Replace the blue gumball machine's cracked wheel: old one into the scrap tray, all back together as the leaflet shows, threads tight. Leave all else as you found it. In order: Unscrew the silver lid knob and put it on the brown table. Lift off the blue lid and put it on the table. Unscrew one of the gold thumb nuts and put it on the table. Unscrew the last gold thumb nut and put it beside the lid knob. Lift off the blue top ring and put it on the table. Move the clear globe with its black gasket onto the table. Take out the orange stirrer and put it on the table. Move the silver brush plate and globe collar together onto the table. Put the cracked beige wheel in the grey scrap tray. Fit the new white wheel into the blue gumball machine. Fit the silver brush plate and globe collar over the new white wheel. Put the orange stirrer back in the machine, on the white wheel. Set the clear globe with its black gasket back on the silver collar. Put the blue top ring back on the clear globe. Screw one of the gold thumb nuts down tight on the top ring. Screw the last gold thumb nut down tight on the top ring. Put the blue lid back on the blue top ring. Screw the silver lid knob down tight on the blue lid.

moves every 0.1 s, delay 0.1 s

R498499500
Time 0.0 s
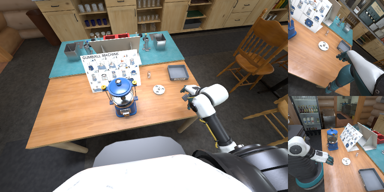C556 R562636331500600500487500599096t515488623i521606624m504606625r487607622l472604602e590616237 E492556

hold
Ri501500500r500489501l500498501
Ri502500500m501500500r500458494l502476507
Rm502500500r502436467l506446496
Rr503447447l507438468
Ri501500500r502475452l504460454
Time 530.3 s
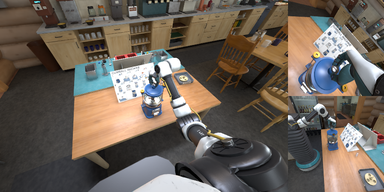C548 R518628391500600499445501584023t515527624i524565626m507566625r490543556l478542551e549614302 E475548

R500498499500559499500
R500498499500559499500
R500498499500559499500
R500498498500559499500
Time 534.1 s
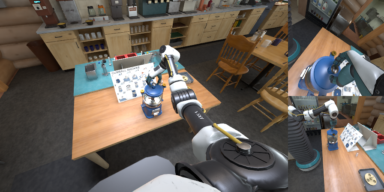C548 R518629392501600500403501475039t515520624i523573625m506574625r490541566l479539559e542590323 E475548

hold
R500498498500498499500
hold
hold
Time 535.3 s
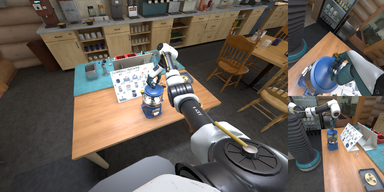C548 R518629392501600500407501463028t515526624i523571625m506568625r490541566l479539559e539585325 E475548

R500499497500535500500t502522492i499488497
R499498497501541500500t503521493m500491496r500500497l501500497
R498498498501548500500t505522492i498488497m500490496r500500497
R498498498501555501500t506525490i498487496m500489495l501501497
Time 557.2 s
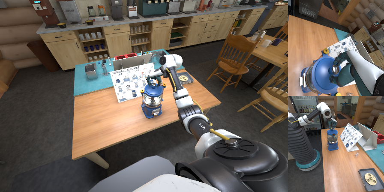C548 R518630391502600500404502528039t515520624i523573625m506573625r490540566l479540559e551604312 E475548

R499497498499457501500
R499497497499466500500
R499497497500476500500
R500497497500487500500
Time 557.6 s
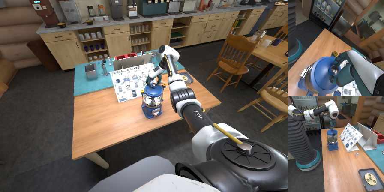C548 R518629391501600500404501470039t515520624i523573625m506573625r490540566l479540559e541589323 E475548

hold
hold
hold
Rt500503500i500499500m500498500
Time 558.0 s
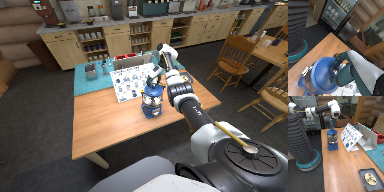C548 R518629391501600500409500460039t515520624i523573625m506573625r490540566l479540559e538584326 E475548

R499498499500501500500t500505500i500496500m500495500
R499498499500502500500
Rt500504500i500496500m500495500
R500498497501502500500t500504500i500496500m500495500
R500498497501504500500t500504500i500496500
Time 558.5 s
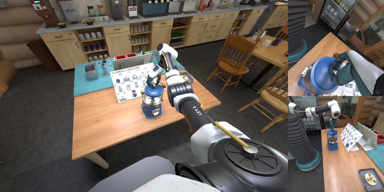C548 R518629391501600500408500461030t515524624i523569625m506568625r490540566l479540559e538584325 E475548

R500499498500515499500t500501500i500501500m501500500
R500499498500528499500t501513497i500496499m500495498r500501499l500500499
R500499498500536500500t503524492i499491497m499489495r500500497l500500497
R500498497501543501500t504532488i498486496m499485493
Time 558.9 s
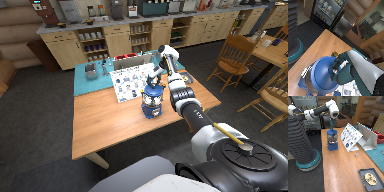C548 R519629391502600500402502479027t514526625i524568625m507567625r490540566l479540559e543592322 E475548

R499498498501551501500t505528489r500500497
R499498497501557500500t504528490i498486496m500484494r500500497l501501498
R498498497500560500500t504527490m499485494l501501498
R498498498501561500500t504525491i498487496r500500497l501501498
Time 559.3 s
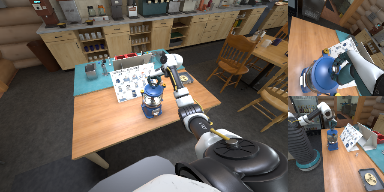C548 R518629391501600500409501542023t514529624i523567625m506566625r490540562l479540556e553606309 E475548

R498498498501562500500t504522493i499488497m499488496r500501497l500500498
R499498498501562500500t504519494i499490497m500490496l500500498
R499498499501563500500t504517495i499491498r500501497l500500498
R499498499500562499500t503515496i499492498m500491497l500501498
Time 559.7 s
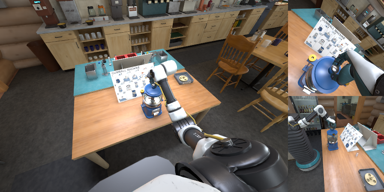C548 R518629391500600499469500595023t515528624i524567625m506566625r490541559l479541553e543617300 E475548

R498498499500563499500t502514496i499493498m500492497r500501498
R499498499500562499500r500501499l500501499
R499498499500562499500
R499498499500562498500t502517495i498492498m500491497r500502499
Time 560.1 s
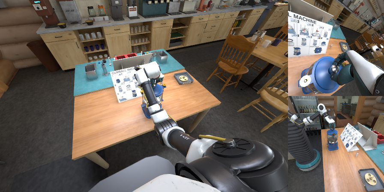C547 R519629391499600500549501587024t515527624i524566625m506565625r490542557l478542551e524616299 E475548

R499498499499562498500t503520494i498491498m499490497
R499497499500553499500t503522493i498490497m499490496
R500497499500538499500
R500497499500522499500
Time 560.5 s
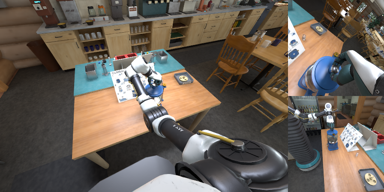C547 R519630391500600501597500526023t515527624i523566625m506564625r490543556l478542551e513603309 E475548

Rt503521494i499491498
hold
hold
R500498499499500500500
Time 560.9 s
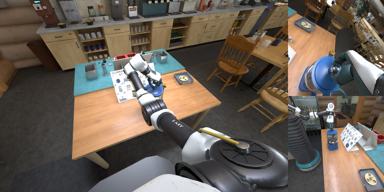C547 R519629391500600501600500507023t515527624i523566625m505564625r490543556l478542551e512598312 E475548

Rt503519495i499492498m501492497
Rt503517495i499493498m501493497
Rt502512497i499495498m500495498
Rt500504499i500499499m499498499
R500498499500494499500t500499500i500501500m499501500
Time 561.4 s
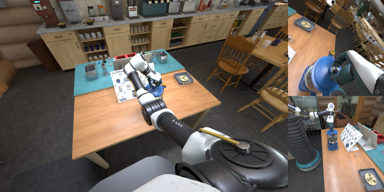C547 R518630391500600501600500507024t515526624i523566625m506565625r490543556l478542551e512598313 E475548

R500498499500476499500t500497500i500503500m500503500
R500498499500457500500t500495500i500506501m500506500
R500499498499444500500t500494500i500507500m501509500r500499502l500500503
R500498498500439500500t500496500i500504500m501506500r500498506l500498505
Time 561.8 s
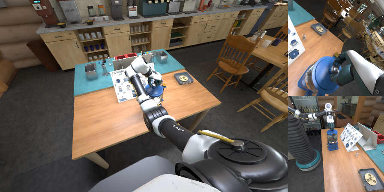C548 R519630391500600500590500543032t515522624i523570625m505569625r490543556l478542551e514605307 E475548

R500498498500438499500i500502500r500498504l500499503
R499498499500438500500r500498506l501498505
R499498499500438500500t500501500r500499505
R499498499500438500500
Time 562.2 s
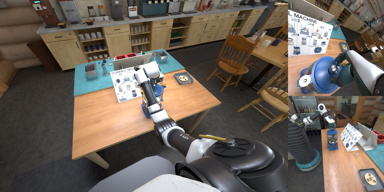C547 R519630391500600499529500596039t515519624i523574625m506574625r490541562l478540557e526616299 E475548

R499498499500438500500l500500502
R499498499500440501500r500500501
R499497499499440501500
R499497498499439501500
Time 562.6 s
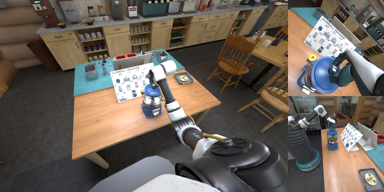C547 R518630391502600500450501587038t515520624i523574625m506574625r490540565l478539559e545616300 E475548

R499497499499439501500
R500498499499440501500
R500498499499444501500
R499498499499450501500
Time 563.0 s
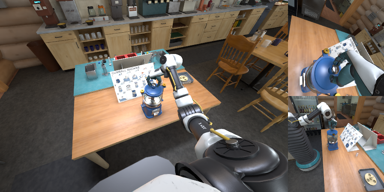C548 R518630391502600501403502524038t515520624i523574625m506574625r490540565l478539559e552605311 E475548

R499497498499456500500
R499496498499463500500
R499496497499472500500
R500497497500484500500
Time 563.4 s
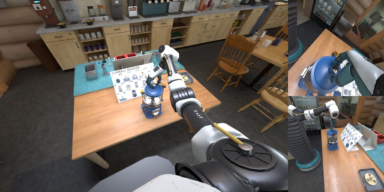C548 R518630391501600500405501469038t515520624i523574625m506574625r490540565l478539559e542590323 E475548

R500498497500493500500
hold
hold
hold
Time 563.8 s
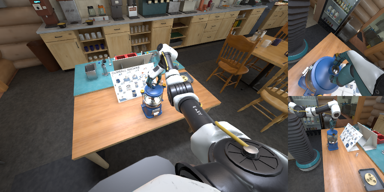C548 R519630391501600500409500459038t515520624i523574625m506574625r490540565l478539559e538584326 E475548

R499498498501501500500t500505500i500495500m500496500
hold
R500498498500502500500i500495500m500496500
R500497498500502500500t500504500i500495500m500496500
